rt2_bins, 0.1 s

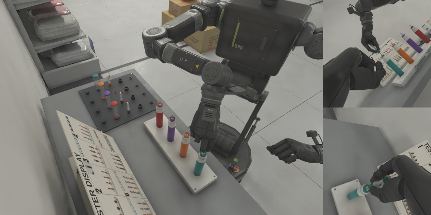R 534 65 200, 3 3 -100, 94 33 4, 5, tips 15 37 124, 23 57 126, 6 58 125, -10 43 56, -22 42 51. L 388 250 117, 55 -57 -61, -25 58 -77, 0, tips 35 -65 102, 21 -42 64, 6 -40 64, -10 -38 59, -22 -37 55. Base. Camera 916 159 741, -57 -40 -72, -59 80 2

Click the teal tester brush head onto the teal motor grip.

0 128 128 128 128 128 128 255 128 128 128 128 128 128 128 128 128 128 128 128 128 128 128 128 128 128 128 128 128 255 128 128 128 128 128 128 128 128 128 128 128 128 128 128 128 128 128 128
